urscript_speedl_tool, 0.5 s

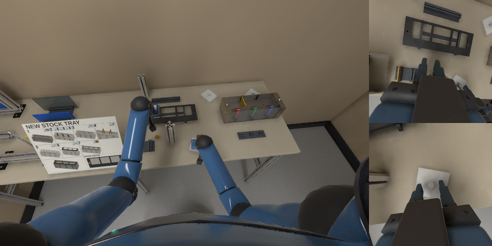R 79 866 431, -3 90 43, 100 0 7, 42. L -161 715 528, 5 89 46, 99 -10 9, 20. Base. Camera 908, 0 83 55, 100 0 0

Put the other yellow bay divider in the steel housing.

speedl(in_tool([0.000, 0.000, 0.037, 0.00, 0.00, 0.00]), a=5) # right
rq_move(249) # right
speedl(in_tool([0.000, 0.000, 0.000, 0.00, 0.00, 0.00]), a=5) # left
rq_move(201) # left
set_base([0.000, 0.000, 0.000])
